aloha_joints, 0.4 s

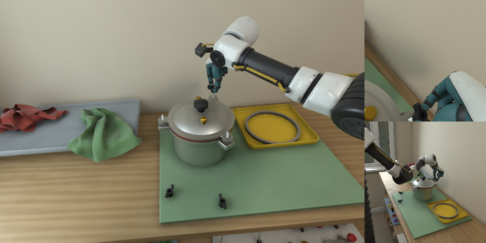R joints 22 35 76 14 -68 32, 517 -540 955, 0 0 -100, 79 -61 0, 5, tips 16 33 124, 16 60 125, 7 44 65, -10 43 58, -21 41 53. Torso joints 455. Base. Camera 233 46 1321, 46 -63 -62, -83 -56 -5
[0.375, 0.605, 1.331, 0.237, -1.185, 0.553, 0.05, 0.016, 0.033, 0.124, 0.016, 0.060, 0.125, 0.007, 0.044, 0.065, -0.010, 0.043, 0.058, -0.021, 0.041, 0.053, 0.455, 0.000, 0.000, 0.000]

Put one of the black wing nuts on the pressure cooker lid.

[0.352, 0.642, 1.325, 0.378, -1.116, 0.374, 0.00, 0.016, 0.039, 0.122, 0.017, 0.053, 0.123, 0.007, 0.045, 0.064, -0.010, 0.043, 0.057, -0.022, 0.041, 0.051, 0.455, 0.000, 0.000, 0.000]
